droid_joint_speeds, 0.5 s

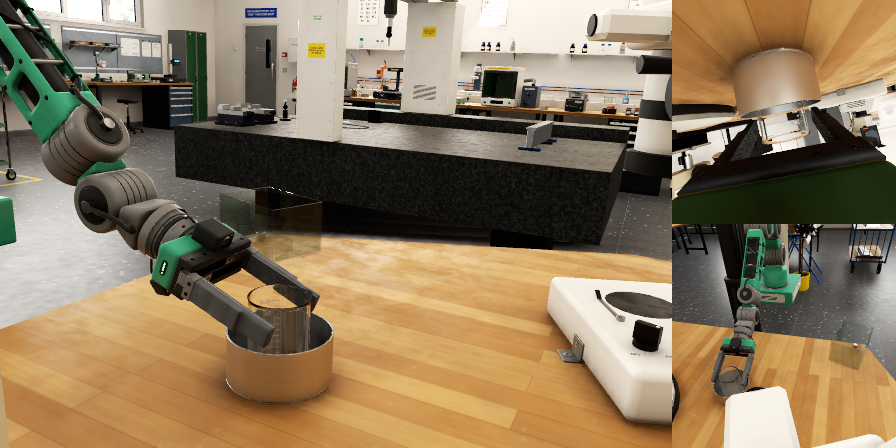R joints 87 24 42 77 0 -31 0, 96 -715 78, 5 -93 -37, 100 5 0, 90. Torso joints 530. Camera -396 -1033 340, 85 45 -26, 48 -88 4

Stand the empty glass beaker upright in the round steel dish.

[-0.01, -0.46, -0.01, 0.35, 0.01, 0.11, 0.01, 0.00, 0.000]
